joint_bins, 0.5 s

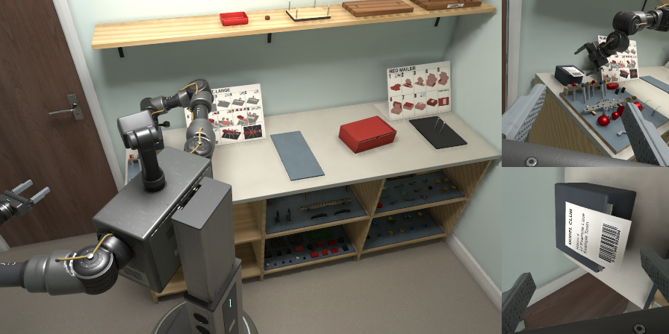R joints 103 65 -116 107 -66 -42 67, 569 -556 945, 54 -45 -71, -65 32 -69, 110. L joints 96 34 -124 89 30 36 -85, 590 40 1089, -1 -100 -5, -100 1 0, 80. Torso joints 713. Base. Camera -531 578 2037, 32 -68 -66, -91 -42 0

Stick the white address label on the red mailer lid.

123 104 114 130 89 97 236 254 126 128 128 127 129 128 127 185 131 128 128 128
